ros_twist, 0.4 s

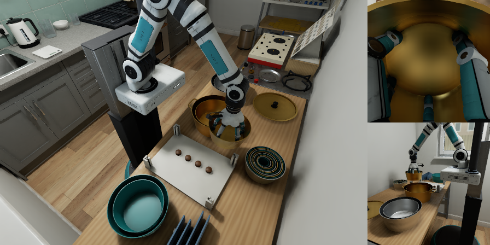R 515 76 160, -1 1 -100, 15 99 1, 125, tips 0 -73 148, 67 -23 154, 41 56 154, -41 56 155, -68 -22 154. Base. Camera 706 -472 835, -43 52 -74, 79 61 -3

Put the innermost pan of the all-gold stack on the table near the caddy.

twist: {linear: {x: 0.172, y: -0.166, z: -0.001}, angular: {x: 0.00, y: 0.00, z: 0.00}}
gripper: {position: 0.158}
thumb: {thumb_x: 0.000, thumb_y: 0.000, thumb_z: 0.000}
index: {index_x: 0.000, index_y: 0.000, index_z: 0.000}
middle: {middle_x: 0.000, middle_y: 0.000, middle_z: 0.000}
ring: {ring_x: 0.000, ring_y: 0.000, ring_z: 0.000}
little: {little_x: 0.000, little_y: 0.000, little_z: 0.000}
cmd_vel: {linear: {x: 0.000, y: 0.000}, angular: {z: 0.000}}
